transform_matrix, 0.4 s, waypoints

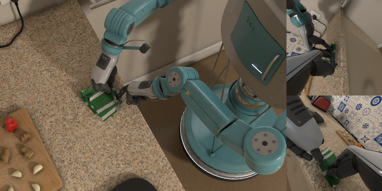R 560 -121 924, -4 10 -99, 91 41 0, 0, tips 16 37 126, 21 49 125, 5 47 125. L 510 -26 916, 25 18 -95, -62 79 -1, 0, tips 33 -78 94, 29 -110 121, 5 -40 64. Camera 788 434 2094, -24 -37 -90, -88 47 4
right matrix: -0.403 0.914 -0.043 0.560 0.909 0.405 0.095 -0.121 0.104 0.000 -0.995 0.924; gripper: 0.000; thumb: 0.016 0.037 0.126; index: 0.021 0.049 0.125; middle: 0.005 0.047 0.125
left matrix: -0.747 -0.617 0.247 0.510 -0.588 0.787 0.184 -0.026 -0.308 -0.008 -0.951 0.916; gripper: 0.000; thumb: 0.033 -0.078 0.094; index: 0.029 -0.110 0.121; middle: 0.005 -0.040 0.064

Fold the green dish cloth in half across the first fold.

right matrix: -0.379 0.924 -0.041 0.561 0.919 0.381 0.096 -0.124 0.104 -0.001 -0.995 0.931; thumb: 0.017 0.052 0.121; index: 0.020 0.042 0.122; middle: 0.005 0.043 0.123
left matrix: -0.748 -0.617 0.243 0.510 -0.587 0.787 0.191 -0.025 -0.309 0.001 -0.951 0.914; index: 0.029 -0.109 0.122; middle: 0.006 -0.041 0.064
